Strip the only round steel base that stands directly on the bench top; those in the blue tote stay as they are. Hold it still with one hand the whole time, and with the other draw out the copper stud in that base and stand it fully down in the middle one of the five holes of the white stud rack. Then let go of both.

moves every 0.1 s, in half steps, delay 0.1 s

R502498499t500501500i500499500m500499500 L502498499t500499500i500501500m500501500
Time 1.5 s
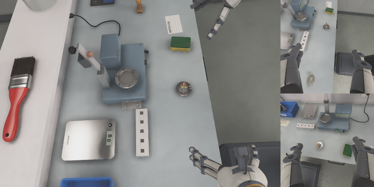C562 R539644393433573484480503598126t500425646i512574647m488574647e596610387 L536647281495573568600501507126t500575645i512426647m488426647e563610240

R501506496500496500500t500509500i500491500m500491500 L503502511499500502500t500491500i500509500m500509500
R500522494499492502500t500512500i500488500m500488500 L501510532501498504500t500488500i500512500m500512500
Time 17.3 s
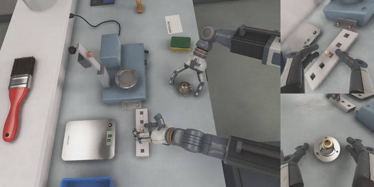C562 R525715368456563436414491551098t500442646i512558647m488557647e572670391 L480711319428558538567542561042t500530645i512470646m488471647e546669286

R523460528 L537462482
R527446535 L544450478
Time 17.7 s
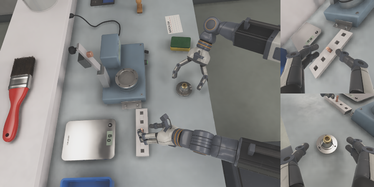C562 R530705375456563437415491551098t500442646i512558647m488557647e576662397 L488702315428558538567542561043t500530645i512470646m488471647e555661282

R530422540 L550424473
R526432533 L540434479
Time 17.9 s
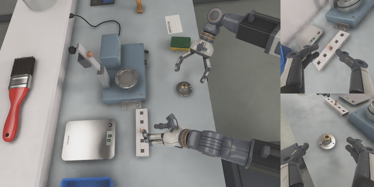C562 R533697379456563437415491551098t500442646i512558647m488557646e579656400 L493694312428558538567542561043t500530645i512470646m488471647e560655279

R518448524 L527450485
R511468514 L517468491
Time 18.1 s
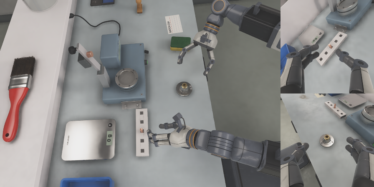C562 R535692382456563437415491551098t500442646i512558647m488557646e580652402 L496689310428558538567542561043t500530645i512470646m488471647e563651278

R505484506
hold
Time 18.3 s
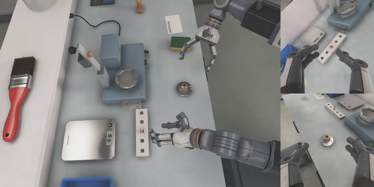C562 R536690383456563437414491551098t500442646i512558647m488557646e581650403 L497687310428558538567542561043t500530645i512470646m488471647e564649277

hold
hold
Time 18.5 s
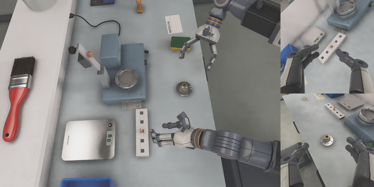C562 R536690383456563437414491551098t500442646i512558647m488557646e581650403 L497687310428558538567542561043t500530645i512470646m488471647e564649277

hold
hold
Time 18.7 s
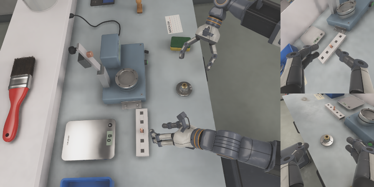C562 R536690383456563437414491551098t500442646i512558647m488557646e581651403 L497687310428558538567542561043t500530645i512470646m488471647e564649277

hold
hold
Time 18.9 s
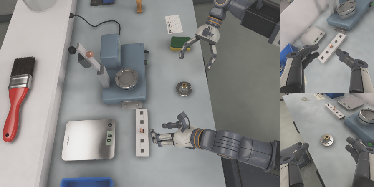C562 R536690383456563437414491551098t500442646i512558647m488557646e581651403 L497687310428558538567542561043t500530645i512470646m488471647e564649277

hold
hold
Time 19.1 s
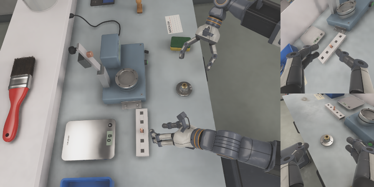C562 R536690383456563437414491551098t500442646i512558647m488557646e581651403 L497687310428558538567542561043t500530645i512470646m488471647e564649277

done
